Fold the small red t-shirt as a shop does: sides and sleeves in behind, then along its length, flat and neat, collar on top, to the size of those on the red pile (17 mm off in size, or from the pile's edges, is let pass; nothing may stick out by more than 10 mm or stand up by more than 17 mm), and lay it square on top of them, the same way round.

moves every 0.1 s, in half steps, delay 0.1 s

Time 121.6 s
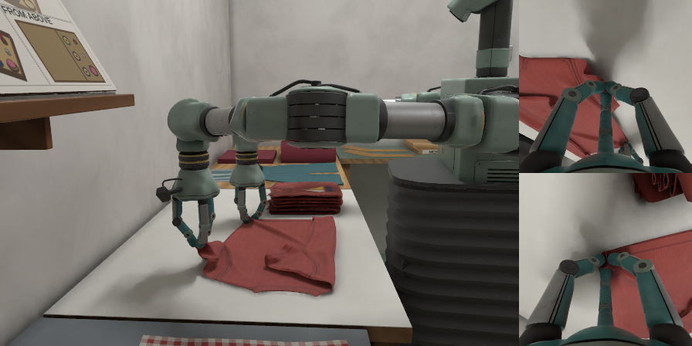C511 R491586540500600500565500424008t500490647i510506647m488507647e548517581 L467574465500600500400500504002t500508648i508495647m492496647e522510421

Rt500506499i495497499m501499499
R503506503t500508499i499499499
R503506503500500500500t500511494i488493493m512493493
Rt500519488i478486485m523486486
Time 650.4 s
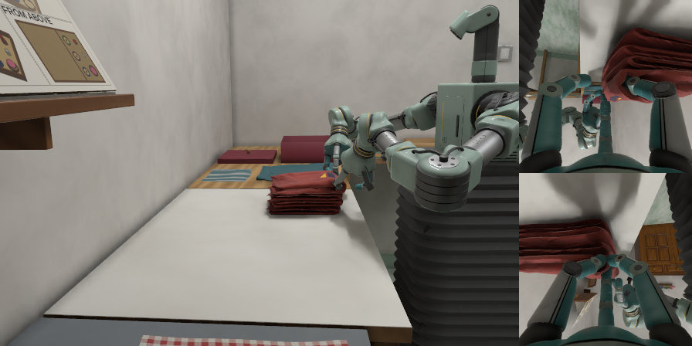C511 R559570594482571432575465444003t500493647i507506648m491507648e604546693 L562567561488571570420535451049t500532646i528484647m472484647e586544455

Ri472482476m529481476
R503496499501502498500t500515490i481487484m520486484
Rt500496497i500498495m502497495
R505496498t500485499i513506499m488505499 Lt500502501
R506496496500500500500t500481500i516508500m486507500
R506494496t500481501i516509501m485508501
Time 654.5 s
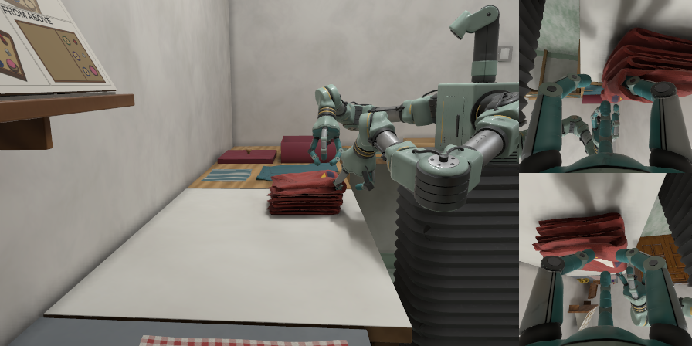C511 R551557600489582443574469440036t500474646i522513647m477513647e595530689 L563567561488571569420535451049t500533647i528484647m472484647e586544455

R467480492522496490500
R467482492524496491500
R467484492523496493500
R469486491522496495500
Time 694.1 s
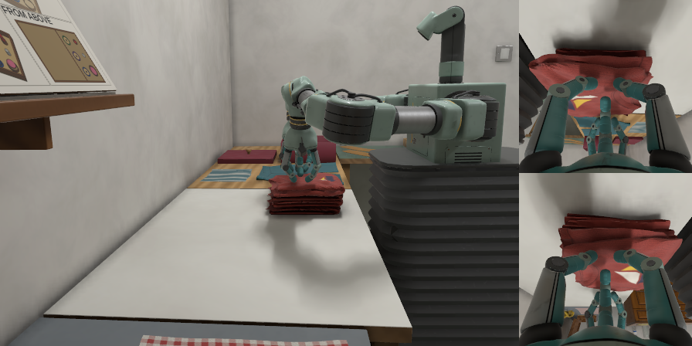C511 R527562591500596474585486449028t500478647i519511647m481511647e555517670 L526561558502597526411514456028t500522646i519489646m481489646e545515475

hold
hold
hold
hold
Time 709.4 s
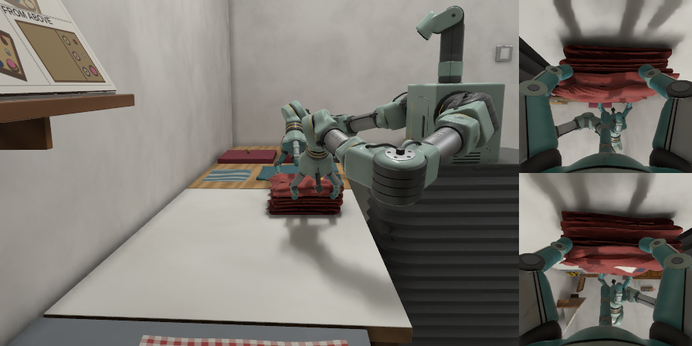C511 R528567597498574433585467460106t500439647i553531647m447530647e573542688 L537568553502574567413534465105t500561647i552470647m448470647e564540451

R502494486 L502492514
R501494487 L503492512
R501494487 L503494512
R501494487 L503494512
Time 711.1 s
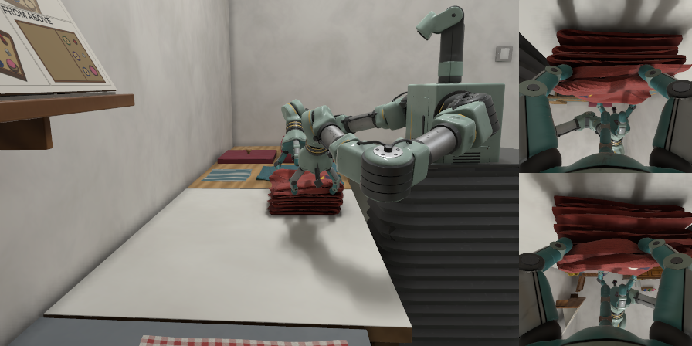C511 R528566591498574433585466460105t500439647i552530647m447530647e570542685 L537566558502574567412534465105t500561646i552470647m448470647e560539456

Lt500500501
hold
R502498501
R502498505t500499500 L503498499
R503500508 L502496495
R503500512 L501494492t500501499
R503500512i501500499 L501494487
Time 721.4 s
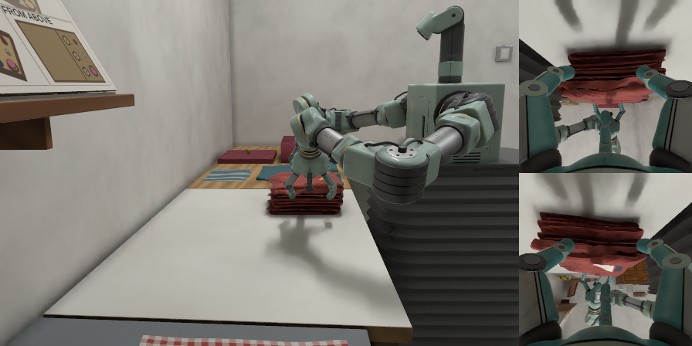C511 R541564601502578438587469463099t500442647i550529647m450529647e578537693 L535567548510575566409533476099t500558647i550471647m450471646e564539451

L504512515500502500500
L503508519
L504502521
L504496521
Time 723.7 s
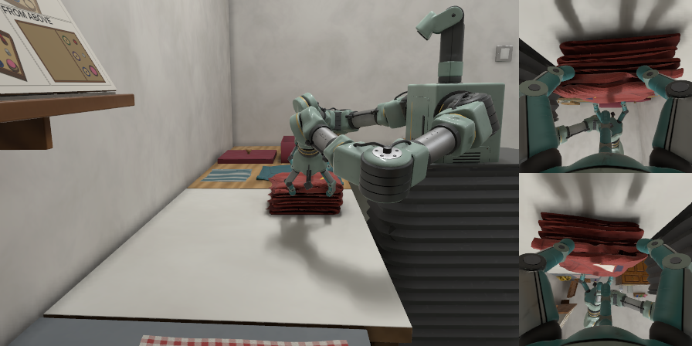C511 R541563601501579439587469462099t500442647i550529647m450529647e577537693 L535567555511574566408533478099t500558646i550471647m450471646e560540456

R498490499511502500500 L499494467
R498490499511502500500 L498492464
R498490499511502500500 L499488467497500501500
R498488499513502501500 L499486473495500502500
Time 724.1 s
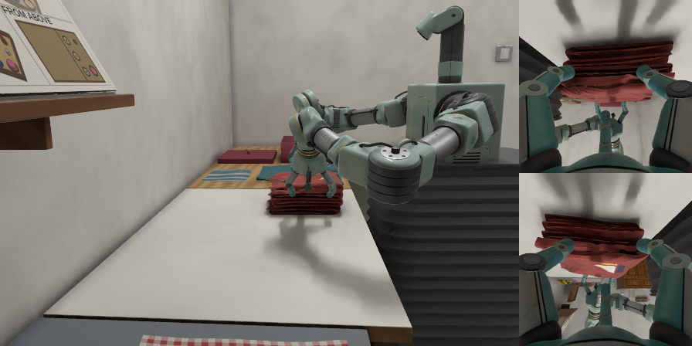C511 R540562601501583444587472459099t500442647i550529647m450529647e575533692 L535566550512574566408534479099t500558646i550471647m450471646e563539452

R499488497513502499500 L500482485490498502500
R496486498515502500500 L500482491486496502500
R498486499515502500500 L499482497481494503500
R496486498515502500500 L498482499481494503500
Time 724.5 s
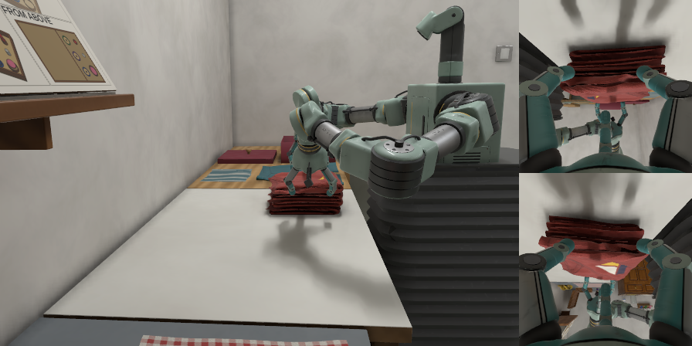C511 R539561601500587450586475457099t500442647i550529647m450529647e572529690 L534564548510578562408531475099t500558646i550471647m450471646e562535452

R498486499515502500500 L497482501479494502500
R496486498517502501500 L497482501479494502500
R496484498517502501500 L497480501479494504500
R496484498518502499500 L497482501479494504500
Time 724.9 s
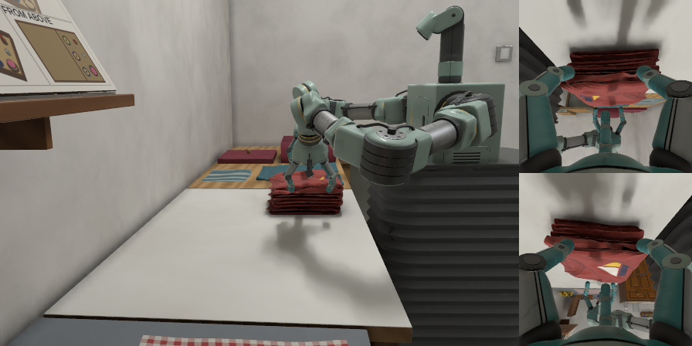C511 R538559601499590457586479454099t500442647i550529647m450529647e568524687 L534562547507584553409527469099t500558646i550471647m450471646e559530455

R497484497518502499500 L497480503477494503500
R497486497518500499500 L497482501477494503500
R497486497520500500500 L498480504477496503500
R497486497520500500500 L501480503477496503500
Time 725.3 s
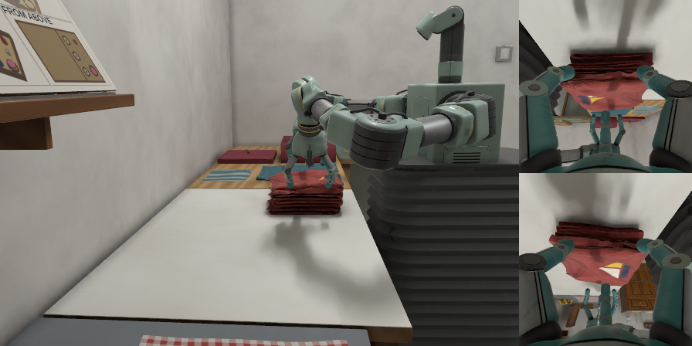C511 R538557601500594466586483451099t500442647i550529647m450529647e565519683 L533559547504590543410522463099t500558646i550471647m450471646e555523458

R498484495520500500500 L502482505477496503500
R496484494517502501500 L502482505477496503500
R497486492517502501500 L503482508477498503500
R496486494517502501500 L503482508478498501500
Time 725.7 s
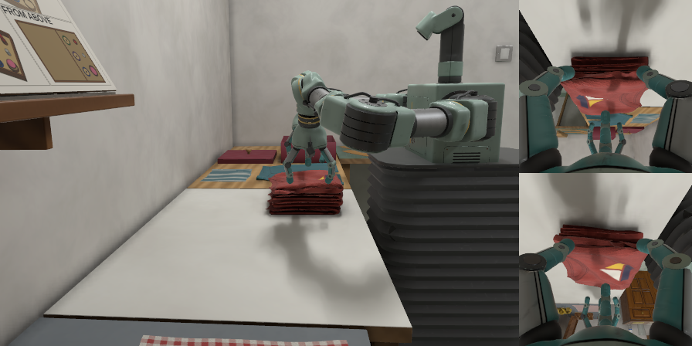C511 R537556600499597475585488449099t500442647i550529647m450529647e561513679 L533557548502595532410516459099t500558646i550471647m450471646e551516463

R497486492518500499500 L502482510478498501500
R499486493518500499500 L502484510478498501500
R499488493516500498500 L504484511479498502500
R499488493515502500500 L504484511479498502500
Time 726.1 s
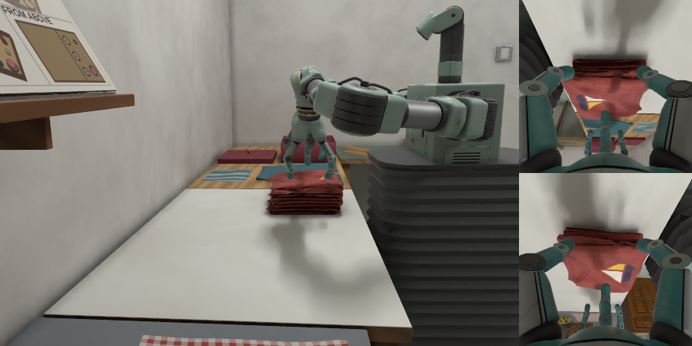C511 R536554599500599484585492448099t500442647i550529647m450529647e558507674 L533555549502598521410511457099t500558646i550471647m450471646e548508470

R499488493513502499500 L504484511481498503500
R499488493513502499500 L504486511481498503500
R499490493513500499500 L504486511484498502500
R499490493513500501500 L502488510484498502500
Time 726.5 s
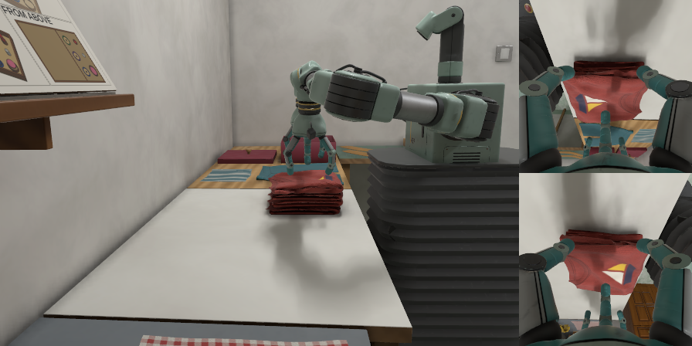C511 R536553599500600491585495447099t500442647i550529647m450529647e557504671 L533553550501599512411506455099t500558646i550471647m450471646e547504474

R499492493511500500500 L502488510487498501500
R499492493511500500500 L502490510487498501500
R500492496509500500500 L502490510488500501500
R500492496509500500500 L503492508488500501500
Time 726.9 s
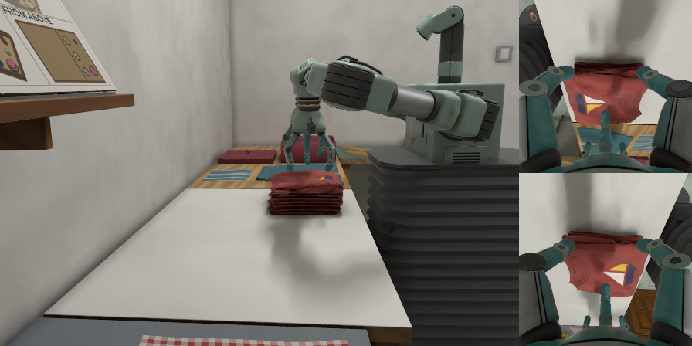C511 R535552598500600497585498447099t500442647i550529647m450529647e555500667 L533552551500600505411502454099t500558646i550471647m450471646e545499479

L502494505
L503494503
hold
R503498499
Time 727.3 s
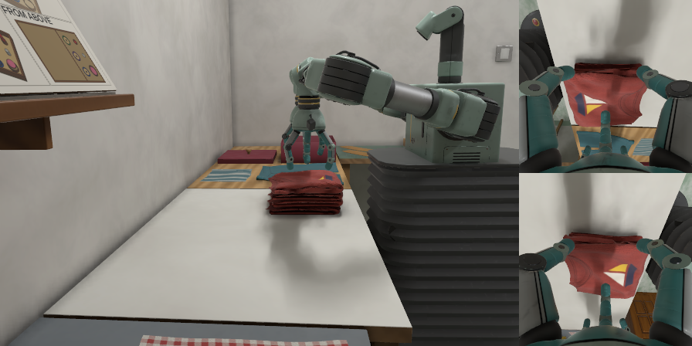C511 R535551597500600500585500447099t500442647i550529647m450529647e555498664 L533551552500600500411500454099t500558646i550471647m450471646e545496483

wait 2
R502500501496500500500t500506500i494496500m506496500
R500502504493500501500i491494500m509494500
R498504510488500501500
R494506513484500502500i496498500m504498500
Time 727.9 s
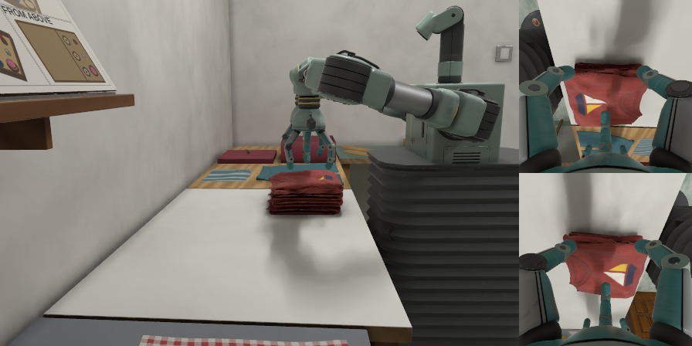C511 R535552598500600498585499447087t500447647i544525647m456525647e555500666 L533551552500600500411500454099t500558646i550471647m450471646e545496483

R493508515482500501500i498499500m502499500
R492510514479500502500
R491512516478500501500t500504500
R491512516478500501500t500505500
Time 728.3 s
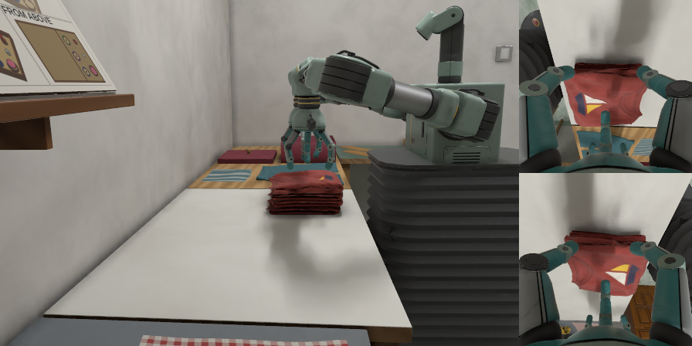C511 R534553599499600490585495447082t500448647i542524647m459524647e557504671 L533551552500600500411500454099t500558646i550471647m450471646e545496483

R491514516475500502500t500501500i498499500m502499500
R491516516475500502500t500504500i493496499m506496499
R489518515473500501500t500501500i500500499m500500499
R490520513473500501500i501501500m498501500
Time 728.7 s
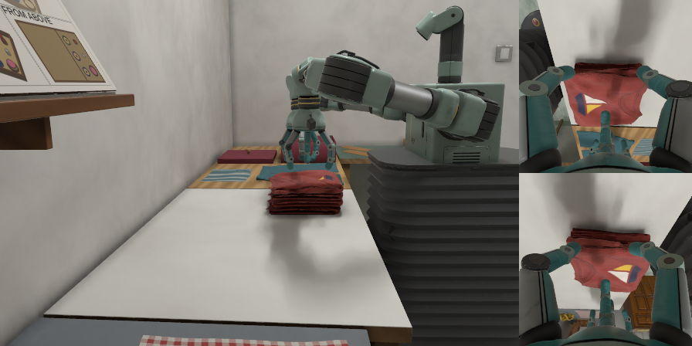C511 R532555601499597478585489448077t500452647i539522647m461523647e560512677 L533551552500600500411500454099t500558646i550471647m450471646e545496483

R489520510471500500500
R490522509471500502500
R489522506471500502500
R489522504472502503500
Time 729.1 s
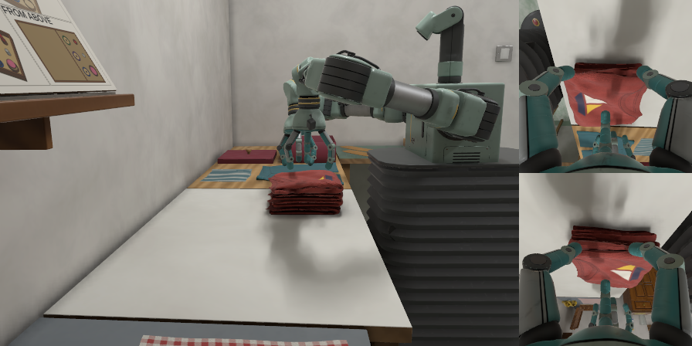C511 R530559603499593464585482451078t500453647i540523647m459523647e565521683 L533551552500600500411500454099t500558646i550471647m450471646e545496483

R490522502473500501500
R492522503475500502500
R493522501476500500500
R495522502478500501500
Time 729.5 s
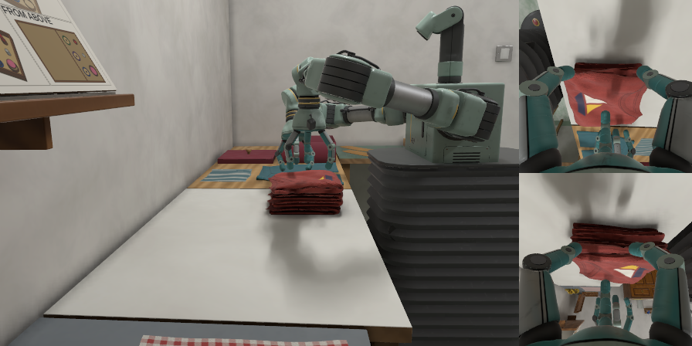C511 R528562603498587450585475454078t500453647i540523647m459523647e569530687 L533551552500600500411500454099t500558646i550471647m450471646e545496483

R495520502479500502500
R495520502482500501500
R495516502484502502500
R497514501487502501500
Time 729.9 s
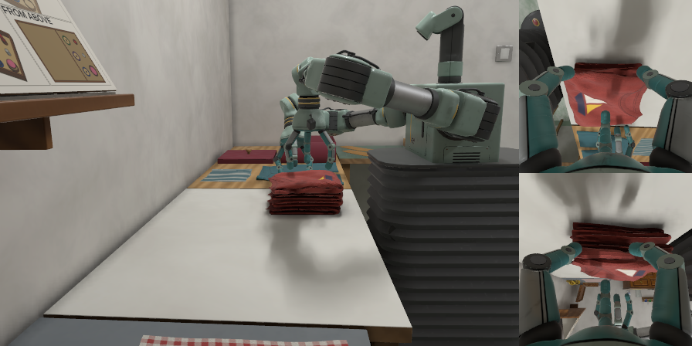C511 R527566603498581441585471457078t500453647i540523647m459523647e573537689 L533551552500600500411500454099t500558646i550471647m450471646e545496483

hold
R501504498494500499500
hold
hold
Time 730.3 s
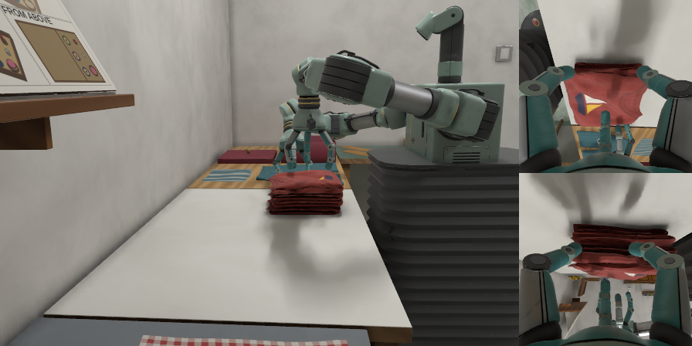C511 R526568603497577436585468458078t500453647i540523647m459523647e575540690 L533551552500600500411500454099t500558646i550471647m450471646e545496483

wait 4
R503496497
hold
hold
hold
R502498496
R500498496
R499498493502498501500
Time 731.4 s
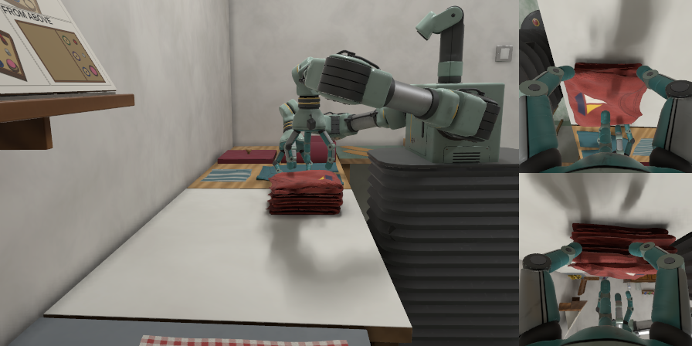C511 R526568603498576436585468458078t500453647i540523647m459523647e575540690 L533551552500600500411500454099t500558646i550471647m450471646e545496483

R500498491
R500498491
R502498490
R502498490
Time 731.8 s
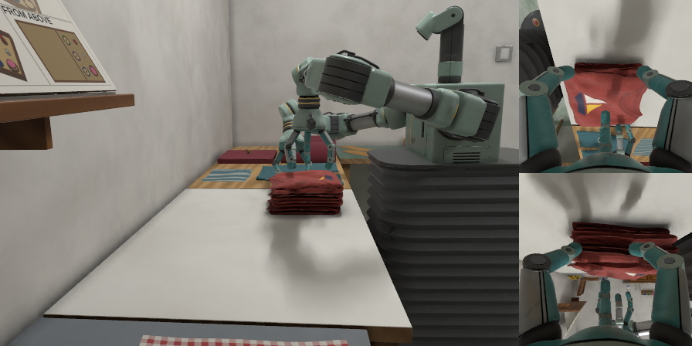C511 R526568602498577436585468459078t500453647i540523647m459523647e574540689 L533551552500600500411500454099t500558646i550471647m450471646e545496483

R503498488
R501498487
R499498487
R500498485
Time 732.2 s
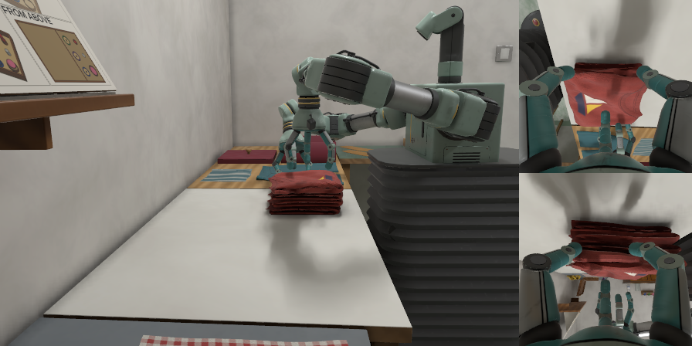C511 R526568601498577436585468459078t500453647i540523647m459523647e573540688 L533551552500600500411500454099t500558646i550471647m450471646e545496483

R500496485
R500496485
R502496486
R502496486
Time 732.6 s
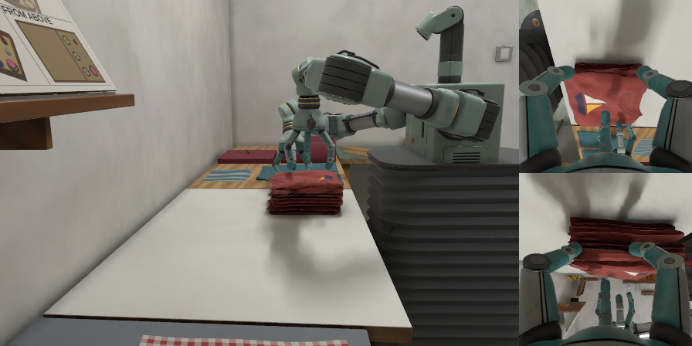C511 R526568598498577436585468459078t500453647i540523647m459523647e572541687 L533551552500600500411500454099t500558646i550471647m450471646e545496483

R502494486
R500492485
R500492485
R500490485
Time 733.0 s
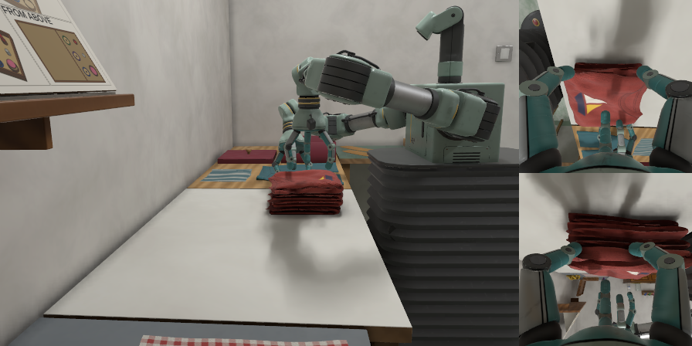C511 R526567597498577436585468459078t500453647i540523647m459523647e571540686 L533551552500600500411500454099t500558646i550471647m450471646e545496483

R500490485
R502490486
R501492487
R501492487
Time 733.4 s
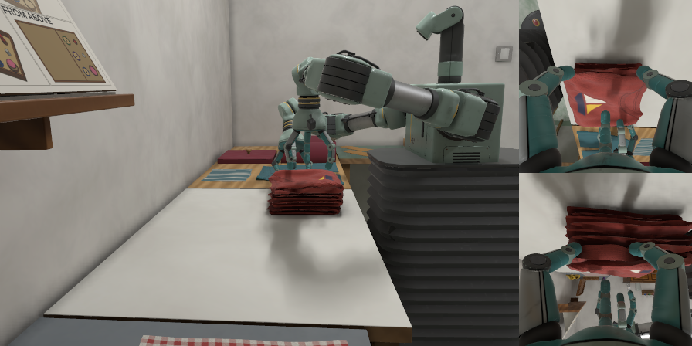C511 R526566594498577436585468459078t500453647i540523647m459523647e569540684 L533551552500600500411500454099t500558646i550471647m450471646e545496483

R500494489
R500496489
R500496489
R500498489
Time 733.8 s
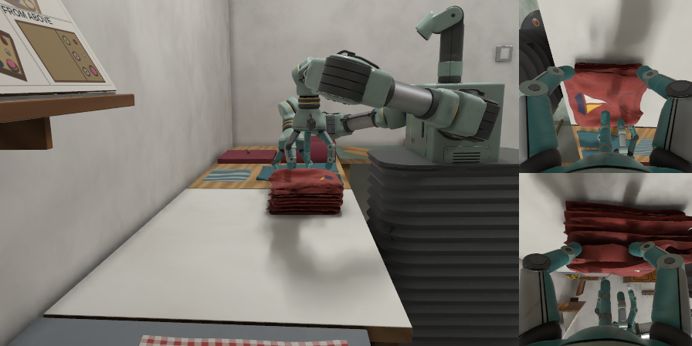C511 R525566593498577436585468459078t500453647i540523647m459523647e568540684 L533551552500600500411500454099t500558646i550471647m450471646e545496483

R502498490
R502498490
hold
R502498495
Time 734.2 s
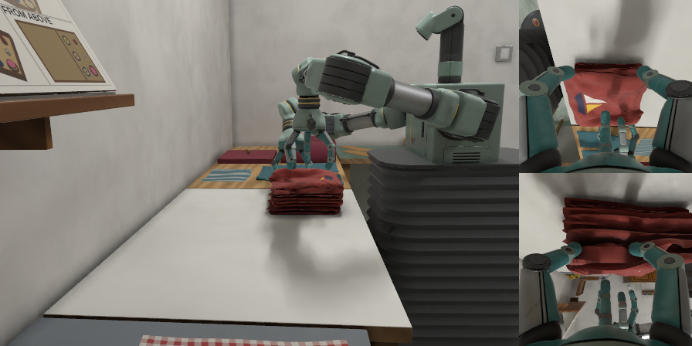C511 R525566591498577436585468459078t500453647i540523647m459523647e567540683 L533551552500600500411500454099t500558646i550471647m450471646e545496483

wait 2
Ri501501500
hold
R502500501499502502500
R502502505
R503504512497502501500
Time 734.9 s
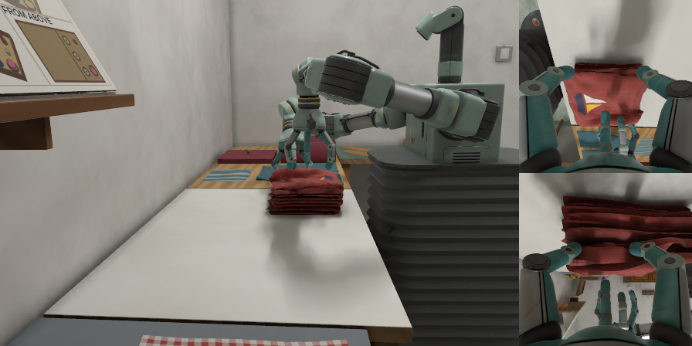C511 R525566591498577436585468459078t500453647i541524647m459523647e567540683 L533551552500600500411500454099t500558646i550471647m450471646e545496483

R503504517
R504504521
R505502522500500500500
R506500527
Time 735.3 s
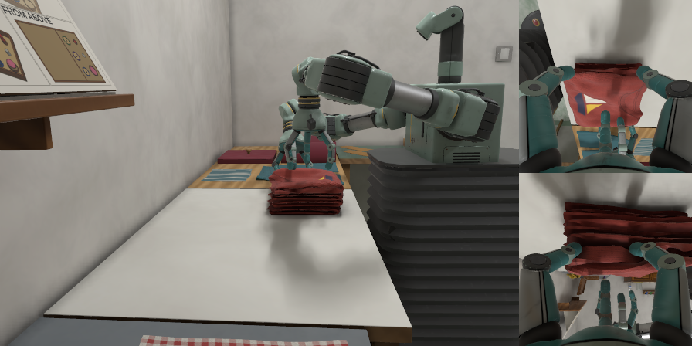C511 R525567594497576435585468459078t500453647i541524647m459523647e570541685 L533551552500600500411500454099t500558646i550471647m450471646e545496483

R504498530i500499500
R504498530
R503498528498500499500
R505498522496500500500
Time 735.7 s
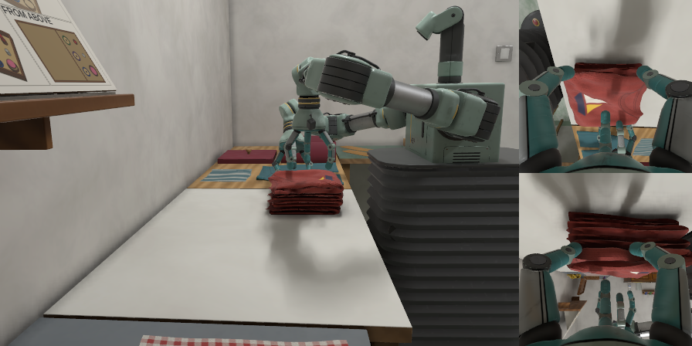C511 R526567598497576435585468458078t500453647i541524647m459523647e572541687 L533551552500600500411500454099t500558646i550471647m450471646e545496483

R503496517491500500500
R503494512488500501500
R504490511488500501500
R505490509488500501500
